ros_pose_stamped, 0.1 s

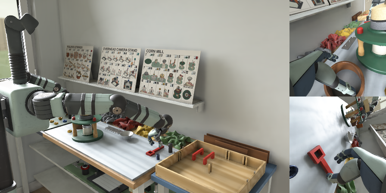R 582 -390 55, 29 1 -96, -1 100 0, 40, tips 13 13 104, 20 66 105, 5 65 105, -8 34 56. L 520 258 97, -25 -44 -86, -86 51 -1, 81, tips 13 11 103, 20 -89 104, 5 -89 105, -8 -34 55. Base. Camera -375 -1211 657, 70 66 -25, 68 -73 -1
right_pose: {position: {x: 0.5821, y: -0.3903, z: 0.0551}, orientation: {x: -0.004, y: 0.989, z: 0.002, w: 0.146}}
right_gripper: {position: 0.0396}
right_thumb: {thumb_x: 0.0126, thumb_y: 0.0134, thumb_z: 0.1043}
right_index: {index_x: 0.0197, index_y: 0.0658, index_z: 0.1054}
right_middle: {middle_x: 0.0053, middle_y: 0.0653, middle_z: 0.1049}
right_ring: {ring_x: -0.0083, ring_y: 0.0338, ring_z: 0.0558}
left_pose: {position: {x: 0.5197, y: 0.2582, z: 0.0968}, orientation: {x: 0.478, y: -0.838, z: 0.137, w: 0.225}}
left_gripper: {position: 0.0806}
left_thumb: {thumb_x: 0.0129, thumb_y: 0.0107, thumb_z: 0.1031}
left_index: {index_x: 0.0198, index_y: -0.0886, index_z: 0.1044}
left_middle: {middle_x: 0.0049, middle_y: -0.0890, middle_z: 0.1053}
left_ring: {ring_x: -0.0082, ring_y: -0.0339, ring_z: 0.0553}
base: {forward: 0.0000, left: 0.0000, turn_left: 0.000}

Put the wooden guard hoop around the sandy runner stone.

right_gripper: {position: 0.0397}
right_thumb: {thumb_x: 0.0125, thumb_y: 0.0135, thumb_z: 0.1043}
right_index: {index_x: 0.0197, index_y: 0.0656, index_z: 0.1054}
right_middle: {middle_x: 0.0053, middle_y: 0.0654, middle_z: 0.1048}
right_ring: {ring_x: -0.0083, ring_y: 0.0339, ring_z: 0.0561}
left_pose: {position: {x: 0.5186, y: 0.2640, z: 0.0967}, orientation: {x: 0.455, y: -0.857, z: 0.132, w: 0.203}}
left_thumb: {thumb_x: 0.0129, thumb_y: 0.0057, thumb_z: 0.1041}
left_index: {index_x: 0.0198, index_y: -0.0848, index_z: 0.1053}
left_middle: {middle_x: 0.0059, middle_y: -0.0890, middle_z: 0.1054}
left_ring: {ring_x: -0.0082, ring_y: -0.0339, ring_z: 0.0557}
